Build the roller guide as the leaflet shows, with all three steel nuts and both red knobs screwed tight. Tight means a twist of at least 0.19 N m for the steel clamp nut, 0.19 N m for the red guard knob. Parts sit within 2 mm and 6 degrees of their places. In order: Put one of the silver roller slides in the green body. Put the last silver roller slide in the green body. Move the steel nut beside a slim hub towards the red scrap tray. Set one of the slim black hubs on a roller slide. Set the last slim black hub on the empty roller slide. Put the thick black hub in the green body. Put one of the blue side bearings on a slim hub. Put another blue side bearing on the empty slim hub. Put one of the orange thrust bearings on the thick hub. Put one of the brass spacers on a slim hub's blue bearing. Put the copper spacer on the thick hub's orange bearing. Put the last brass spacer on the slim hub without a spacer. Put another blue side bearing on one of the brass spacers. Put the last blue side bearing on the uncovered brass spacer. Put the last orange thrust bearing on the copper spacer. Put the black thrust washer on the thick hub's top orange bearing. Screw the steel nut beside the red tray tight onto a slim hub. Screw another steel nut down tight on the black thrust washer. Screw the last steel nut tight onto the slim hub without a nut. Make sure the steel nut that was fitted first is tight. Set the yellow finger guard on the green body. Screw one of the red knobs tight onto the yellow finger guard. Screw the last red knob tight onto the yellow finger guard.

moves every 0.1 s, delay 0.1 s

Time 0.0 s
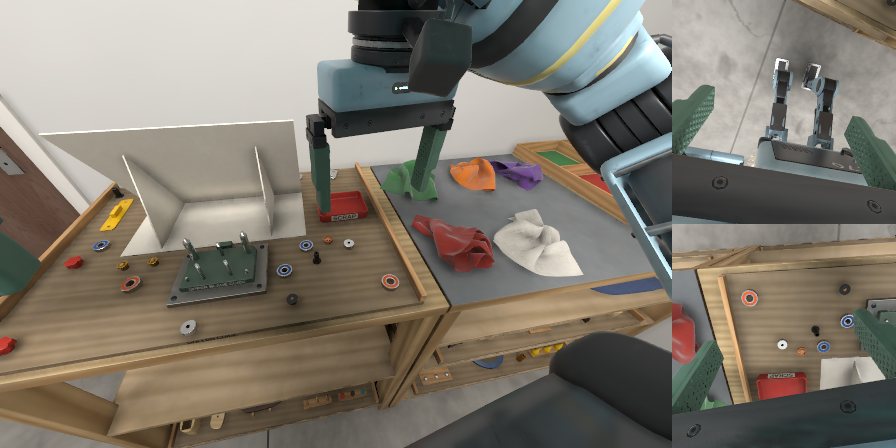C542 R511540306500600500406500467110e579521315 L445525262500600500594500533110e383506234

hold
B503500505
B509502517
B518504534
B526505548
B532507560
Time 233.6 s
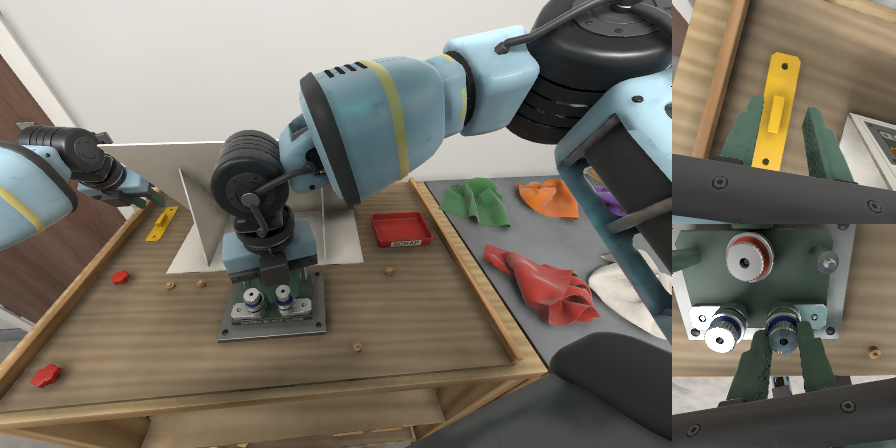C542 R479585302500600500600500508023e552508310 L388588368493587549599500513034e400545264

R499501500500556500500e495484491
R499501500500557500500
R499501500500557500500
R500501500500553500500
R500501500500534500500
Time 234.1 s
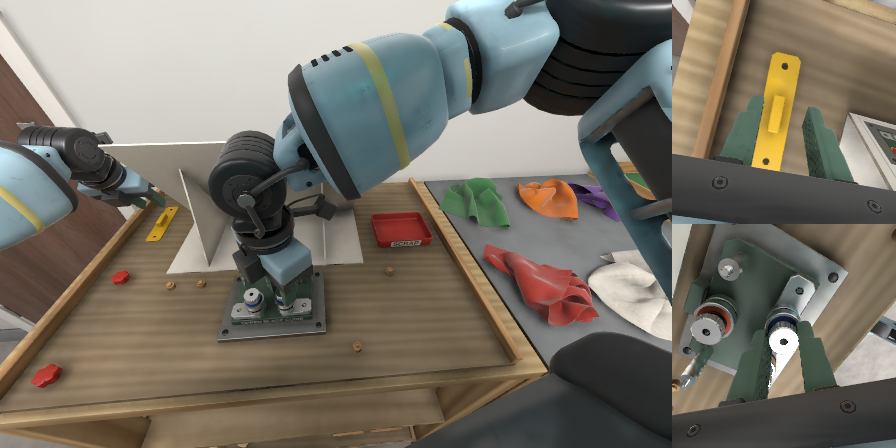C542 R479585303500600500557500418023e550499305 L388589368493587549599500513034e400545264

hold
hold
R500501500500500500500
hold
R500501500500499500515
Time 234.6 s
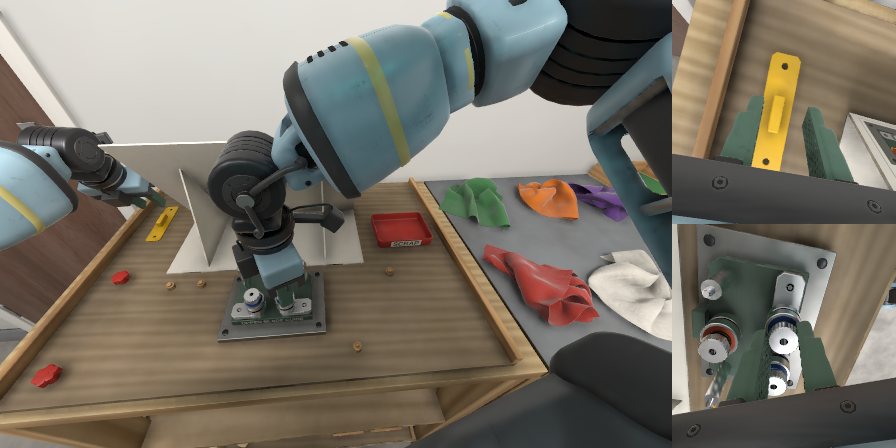C542 R479586303500600500548500412023e549499304 L388589368493587549599500513034e400545264

R500501500500499500511
hold
hold
R500499500500496500500
R500499500500476500500
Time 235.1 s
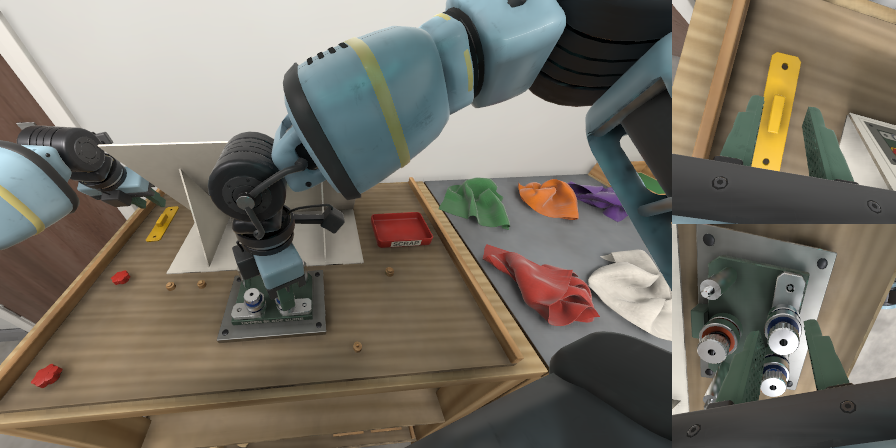C542 R479586302500600500550500413034e549499304 L388589368493587549599500513034e400545264

R500500500500454500500
R500500500500444500500e505514509
R500500501500443500500
R500500500500442500500
R500500500500443500500
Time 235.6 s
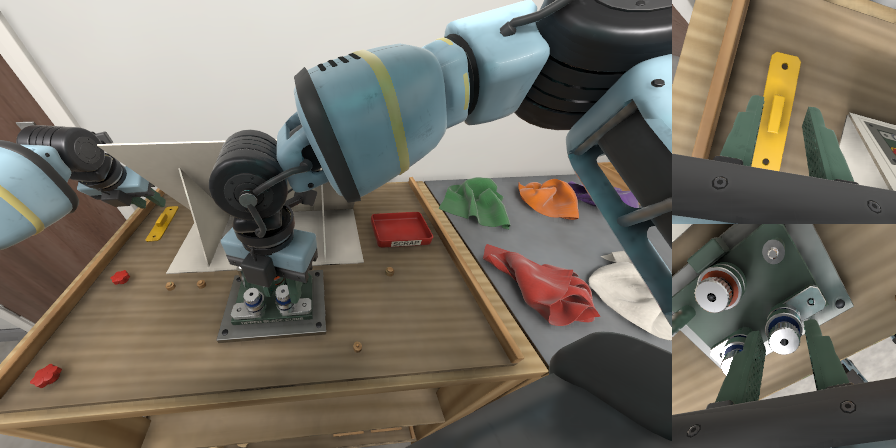C542 R479585302500600500600500494034e552507309 L388588367493587549599500513034e400545264

R500500500500443500500e503513507
R500500500500442500500
R500500500500442500500
R500500500500443500500e502512505
R500500500500443501500
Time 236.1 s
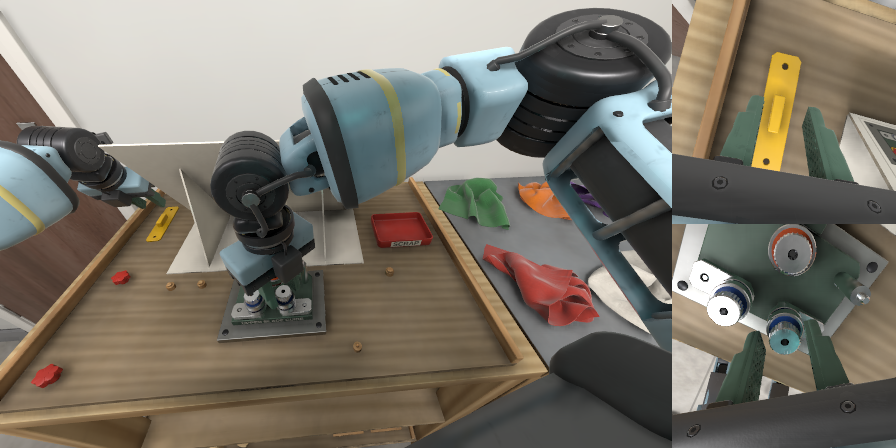C542 R479585303500600500552500585034e554514313 L388589368493587549599500513034e400545264

R500500499500443500500
R500500500500443500500e501511504
R500500500500443500500
R500501500500442500500
R500501500500442500500e500510503
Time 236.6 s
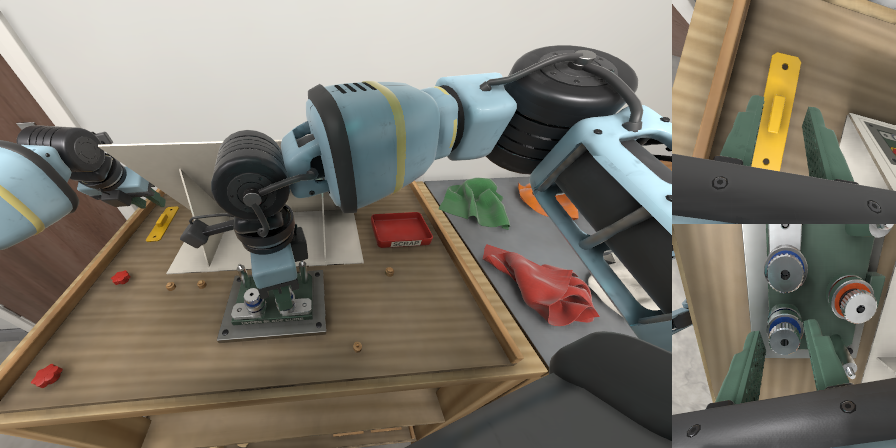C542 R479586302500600500448500585034e554521315 L388589368493587549599500513034e400545264

R500500501500443500500
R500500500500442500500e501507502
R500500500500443500500
R500500500500443500500
R500500500500443500500e501508502
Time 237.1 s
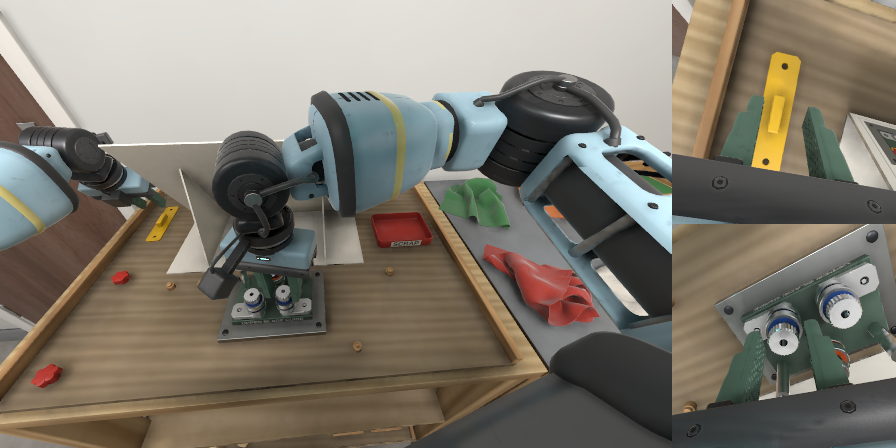C542 R479586303500600500400500495034e555526317 L388589368493587549599500513034e400545264

R500500500500442500500
R500500500500443500500
R500500500500443500500e499506501
R500500500500443500500
R500500500501446500500
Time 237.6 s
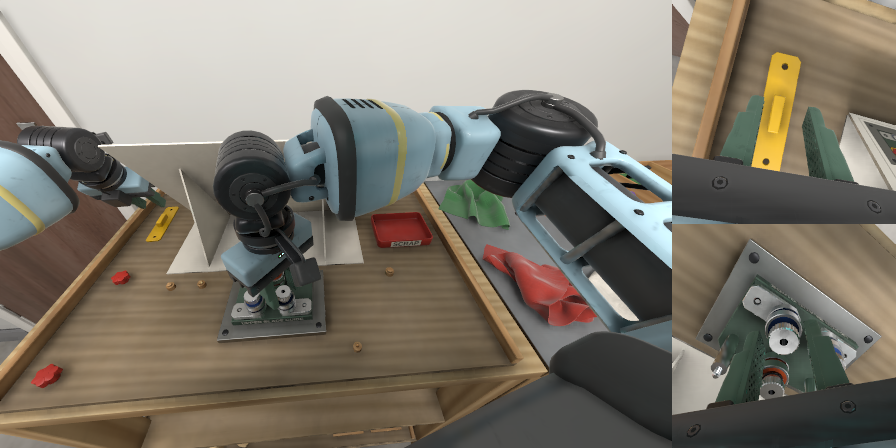C542 R479586303500600500458500409034e555530318 L388589368493587549599500513034e400545264

R500500500500467500500
R499500500500488500500
hold
hold
R500500500500501500466
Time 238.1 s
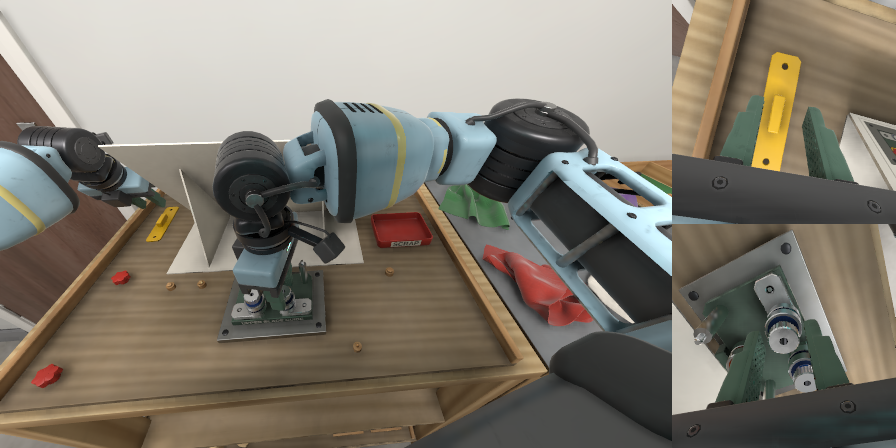C542 R479586303500600500487500401034e555531318 L388589368493587549599500513034e400545264

hold
hold
hold
R500500500500504500500
R500500500500524500500e499493499
